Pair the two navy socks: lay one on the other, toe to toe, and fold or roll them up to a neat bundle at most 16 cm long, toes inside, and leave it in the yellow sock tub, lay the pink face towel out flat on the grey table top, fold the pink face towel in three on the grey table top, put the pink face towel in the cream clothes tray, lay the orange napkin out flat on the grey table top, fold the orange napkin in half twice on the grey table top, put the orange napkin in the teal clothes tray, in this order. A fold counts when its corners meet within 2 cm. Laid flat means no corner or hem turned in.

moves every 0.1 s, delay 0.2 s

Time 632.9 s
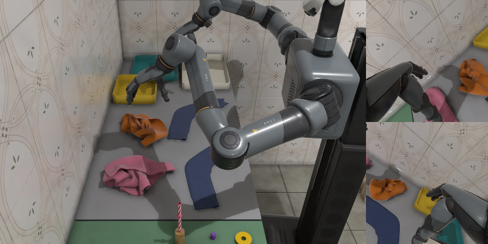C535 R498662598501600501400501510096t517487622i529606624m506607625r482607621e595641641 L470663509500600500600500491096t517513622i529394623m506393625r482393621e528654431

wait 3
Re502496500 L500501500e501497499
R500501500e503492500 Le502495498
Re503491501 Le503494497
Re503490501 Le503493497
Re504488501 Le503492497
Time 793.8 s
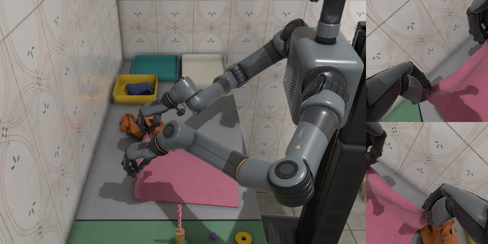C535 R467703515481598501402481502000t517541622i525559625m506557625r487551621e555683585 L463703464481598503597519484000t517457621i524451623m506442625r487451621e563652397

R519506498500500505500 L518506499501501506500
R519510498501500506500 L518510498501501506500
R519513498501500506500 L518514498501501505500
R518514498500500506500 L519515499501501505500
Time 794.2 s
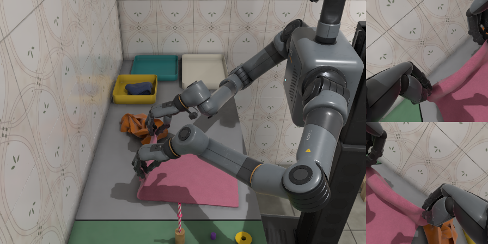C535 R475705514473596501404473501000t517541622i525559625m506557625r487551621e561687588 L471705463473596505595528483000t517456621i524451623m506442625r487451621e571653394

R518515498500500505500 L518516499501502506500t503479490m500512495
R517516499500500505500 L518516498501502506500
R517515499500500505500e512506508 L517515498502501505500e520512499
R516514499500500505500 L516515499502500504500
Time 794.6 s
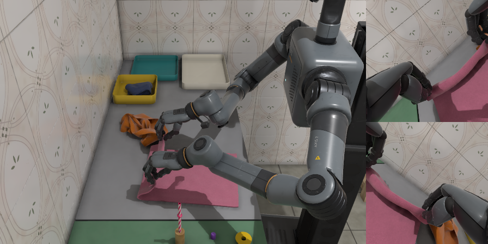C535 R482711514465594501406465501000t517541622i525559625m506557625r487551621e568691590 L478711463465593507591536481000t517456621i524451623m506442626r487451621e580658392

R514515499500500504500 L514515499501500504500
R513515499500500504500 L513516498500500504500t503478489
R512515499500500504500 L512516498501500503500
R511514499500500503500 L511515498501500503500
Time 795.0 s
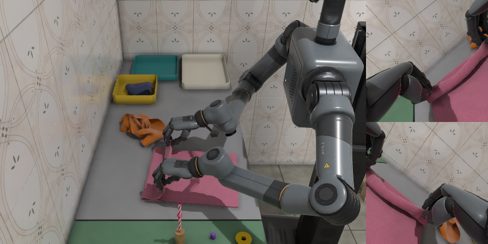C535 R489717513458591501409458501000t517541622i525559625m506557625r487551621e573694593 L485717462459591508589542482000t517456621i524451623m506442626r487451621e589664393

R510513499500500502500 L509513499501500503500
R507511499500500502500 L508511499
R505509500500499502500 L505508499500500502500
R504506500 L503505500e505504502
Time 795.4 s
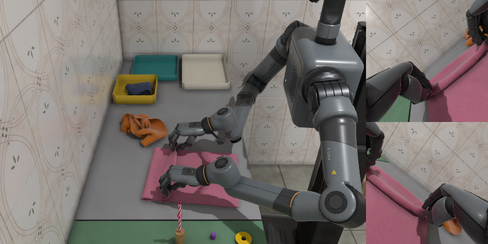C535 R493723513454589501411454501000t517541622i525559625m506558625r487551621e577696593 L489723461455589509587546482000t517456621i524451623m506442626r487451621e596670395

hold
hold
R500498500 L501499500t503479490
R501497499t502517492i499486494m500494496r500504500 L502497500t502485494i499507497m500508496r500496501
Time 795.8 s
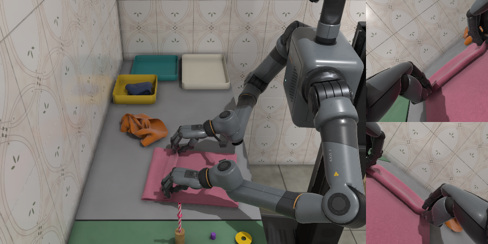C535 R494724513454589501411454501000t517541622i525559625m506558625r487551621e578696594 L489724461454588509587547482000t517456621i524451623m506442626r487451621e597671396

R502496499t501498499i500501498m500506498r499514501 L502495500t501505500i501491501m500495498r499486502
R503496500t500480502i501514500m500517499r498525501 L503495500t500522502i502476502m500489499r498476501
R503496500t500475502i502517500m500514500r498519500 L503495500t500526503m500484499r498476499
R503496500t499476502i502517501m500514501r499510499 L503496499t499524502i502482501m500486500
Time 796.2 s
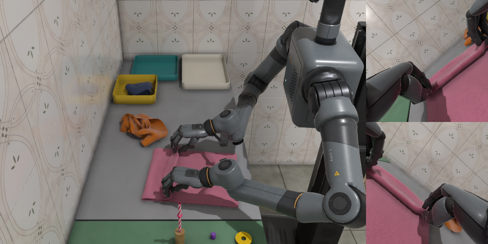C535 R494723512454589501411454501008t518538621i525562624m506564624r486564622e578696594 L490723461454588509587547482005t517461621i524442624m506437624r486439622e598670395

R503496500t499489501i501508500r499505499 L503496500t500512501i501491500m500491500
R502496500i500502500m500504500 L503496500
Lt500501500
R501499500
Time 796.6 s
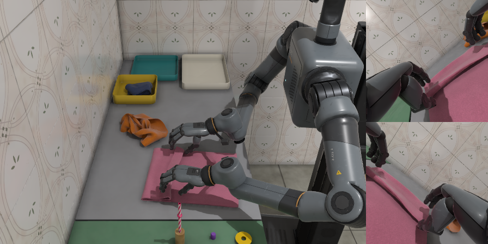C535 R495721512454589501411454501045t517516624i526578625m506577625r485576621e578696594 L492721461454588509587547482044t517484624i526424625m506423624r485423621e599668394

hold
hold
Rt500501500m500499500
R500499500500500499500t500495500i500505500m500505500r499506500 L499499501500500498500t500506500i501494500m500494500r499494500
R499497500500500497500t500489500i501511500m500511500r499511500 L498498501500500497500t500511500i501489500m500489500r499489500
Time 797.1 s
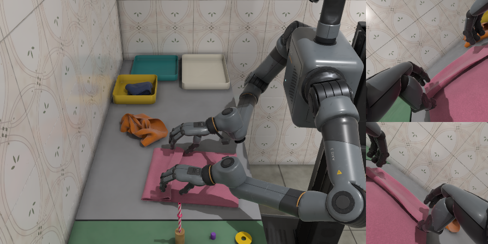C535 R496721512454589501411454501045t517516624i526577625m506577625r485577621e579696594 L492721461454589509587547482044t517484624i526423625m506423624r485423621e599668394

R499496499500500494500t500488500i501512500m500512500r499512500 L497496502499500495500t500512500i501488500m500488500r499488500
R499496498500500492500e492498496 L496496502498500492500
R499495498500500490500 L495497502498500490500
R498495499500500488500 L495497502498500488500
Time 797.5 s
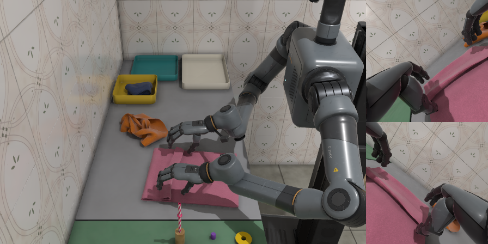C535 R496720512461592501408461501067t516505624i527589625m506589625r484589621e577696593 L491720462461592508590539481067t517495624i527411625m506411625r484411621e592663392

R498497498500499487500m500501500 L495497501497499488500
R498498499501499488500 L495498501497500488500
R498500499501499488500 L495500501497500487500
R498502499500500487500 L496501502497500487500
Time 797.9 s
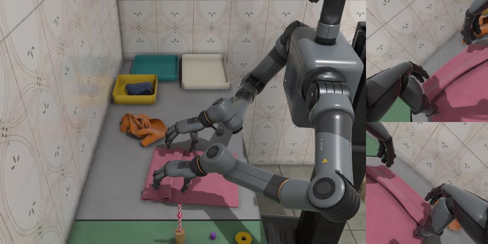C535 R495719511478598501402478500070t516504624i527590625m506590625r484590621e573695590 L489719462478597505596523481070t517497624i527410625m506410624r484410621e582655391

R498506500500500487500 L496504502498500488500
R498509500500500488500 L496507501498500488500
R497509500500500488500 L496507501497500488500
R498507500500500489500 L497505501497500489500
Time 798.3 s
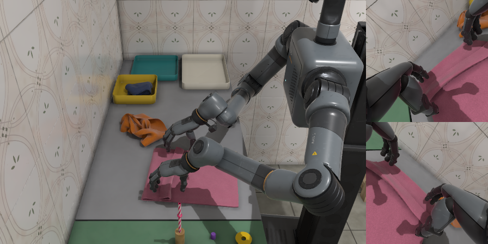C535 R495721511497600501400497499070t516504624i527590625m506590625r484590621e570694586 L488721463497600501598504480070t517497624i527410625m506410624r484410621e573652393

R503504500500500494500e496498498 L503503500
R508501500 L508501499500500498500
R513500499 L514500498
R515500498 L517499498
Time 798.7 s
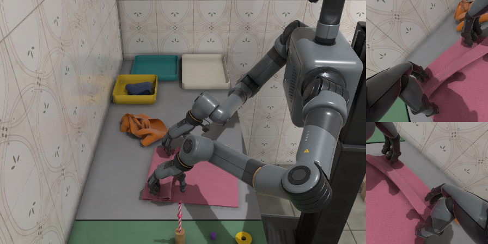C535 R497723511507600501400507499070t516504624i527590625m506590625r484590621e569694584 L489723463507600499598493480070t517497624i527410625m506410624r484410621e570652394

R516501498 L517500498e508490495
R516501498 L517501499
R515500498 L516500499
R515500498 L516501498
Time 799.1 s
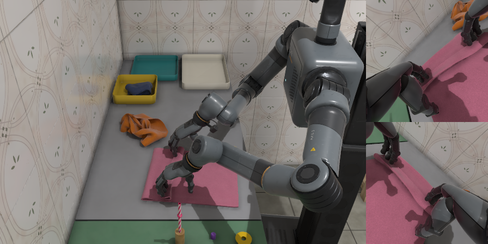C535 R504724510507600501400507499070t516504624i527590625m506590625r484590621e572695585 L497723462507600499598493480070t517497624i527410625m506410624r484410621e574648391

R514500499 L515501498
R513500499 L513501498
R512500499 L511500499
R510500499 L510499499
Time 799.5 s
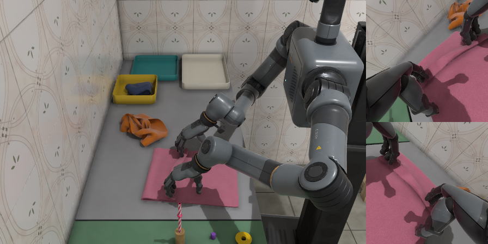C535 R510723510507600501400507499070t516504624i527590625m506590625r484590621e575697586 L503723461507600499598493480070t517497624i527410625m506410624r484410621e578645390

R507499499 L508500499
R505499500 L506500499
R503500500
hold
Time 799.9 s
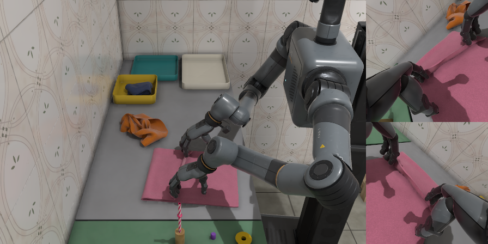C535 R513723510507600501400507499070t516504624i527590625m506590625r484590621e577698586 L506723461507600499598493480070t517497624i527410625m506410624r484410621e579643389

hold
hold
R505500500 L505499500
R511501499 L511499500
R515501499e505501503 L514499499
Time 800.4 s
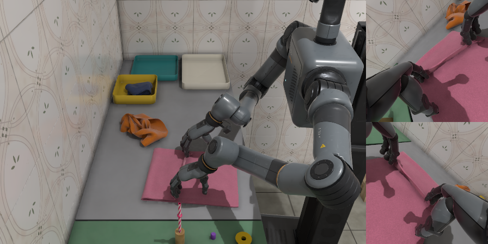C535 R513723509507600501400507499070t516504624i527590625m506590625r484590621e577698586 L507723461507600499598493480070t517497624i527410625m506410624r484410621e580643389

R515500499 L514500498
R512499499 L514499498
R510498499 L513498498
R509495498 L512496499
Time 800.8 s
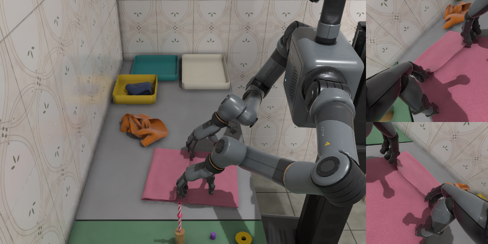C535 R520723509507600501400507499070t516504624i527590625m506590625r484590621e580699588 L513722460507600499598493480070t517497624i527410625m506410624r484410621e583639388

R507494498 L510495500
R504495499 L506496501
L501498500
hold
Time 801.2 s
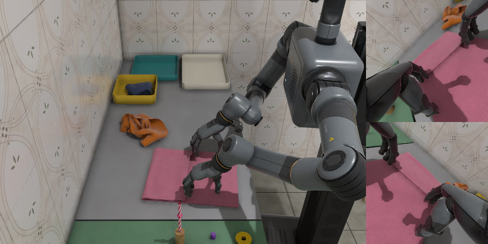C535 R522721508507600501400507499070t516504624i527590625m506590625r484590621e581699587 L517721460507600499598493480070t517497624i527410625m506410624r484410621e585635387

hold
L500500500
R500500500
R500501500e500495501 Le499500500
Re502490502 L500501500e499501500
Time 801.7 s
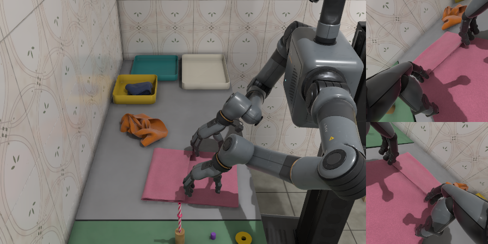C535 R522721508507600501400507499070t516504624i527590625m506590625r484590621e581699587 L517721460507600499598493480070t517497624i527410625m506410624r484410621e585635387

Re503487503 Le500501501
Re504486503 Le501501501
Re505484502 Le501501501
Re505482502 Le501500502
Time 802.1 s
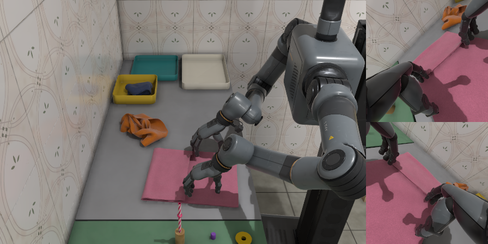C535 R522722508507600502400507499070t516504624i527590625m506590625r484590621e581694588 L517721460507600499598493480070t517497624i527410625m506410624r484410621e585635387

Re505481502 Le501499502
Re504481502 Le501498503
Re504481502 Le502498503
Re504481501 Le502497504
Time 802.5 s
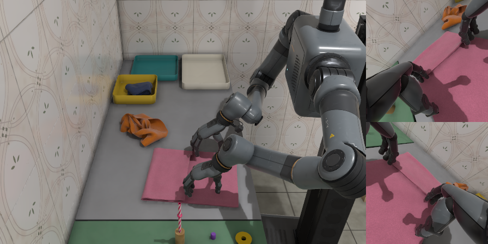C535 R522722508507600502400507499070t516504624i527590625m506590625r484590621e583686589 L517721460507600499598493480070t517497624i527410625m506410624r484410621e585634388

Re503481501 Le502497504
Re503484500 L500499500e501497503
Re502487500 Le501497503
R500499500e501490500 Le501497502
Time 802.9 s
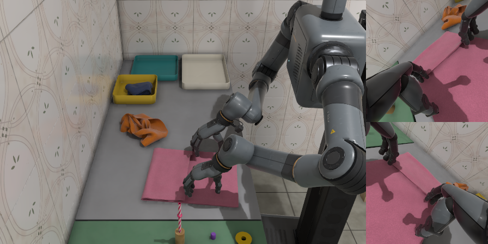C535 R522722508507600502400507499070t516504624i527590625m506590625r484590621e585678589 L517721460507600499598493480070t517497624i527410625m506410624r484410621e586633390

hold
hold
hold
hold
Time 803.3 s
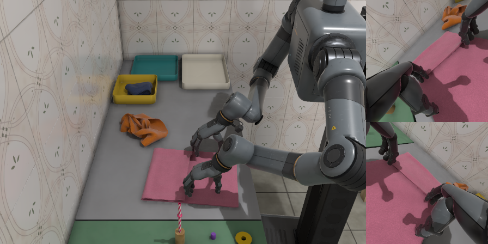C535 R522722508507600501400507499070t516504624i527590625m506590625r484590621e585676589 L517721460507600499598493480070t517497624i527410625m506410624r484410621e586632390

hold
R507500501500501501500t500501500i500497500m500496500r500496500 L508499498500499502500t500497500i500503500m500504500r500504500
R514500501500501503500t500507500i499491500m500490500r501491500 L516500496500499504500t500491500i499509500m500510500r501510500
R521500501500500505500t500510500i499489500m500488500r501489500 L523501495501499505500t500489500i499511500m500511500r501511500
R525500500500500506500i500496500m500495500r500495500 L526501496501499506500t500496500i500501500m500501500r500505500
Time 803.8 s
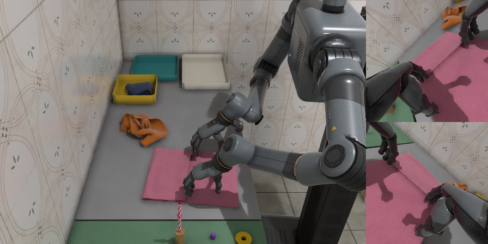C535 R524722509506600501400506500068t516504624i527588625m506588625r484588621e587676590 L519721459505600499598495481067t517495624i527412625m506412625r484412621e589631390

R526501500499501507500t500502500i500496500m500496500r500496500 L527502497501499507500t501487499i500506500m500503500r500503500
R525503500499501506500t501504499i500495499m500497499e516498508 L526502497501498507500t500498500i500503500m500503500r500502500
R524504500500501505500t500499500i500498500m500498500 L526504496501498505500t500500499i500501500m500501500
R523504499i500499500 L525506497501499503500t500491499i499507499m500505499e518496500
